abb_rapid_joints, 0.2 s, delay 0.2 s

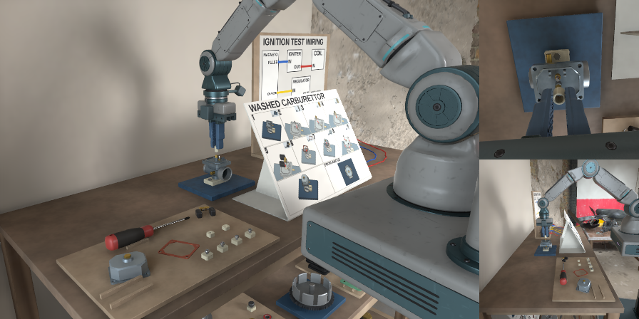R joints -5 47 2 82 -2 51 88, 654 63 130, 0 0 -100, -99 -16 0, 12. Torso joints 614. Base. Camera -223 633 407, 77 -57 -30, -60 -80 0
MoveAbsJ [-4.9,47.0,1.8,82.3,-1.5,50.9,87.9], vmax, fine, tool0;
g_MoveTo 12.3;
Set_torso [614.0];
Set_base [0.0,0.0,0.0];

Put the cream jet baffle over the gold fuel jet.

MoveAbsJ [-5.1,47.4,1.5,82.4,-1.7,50.1,88.4], vmax, fine, tool0;
g_MoveTo 0.0;
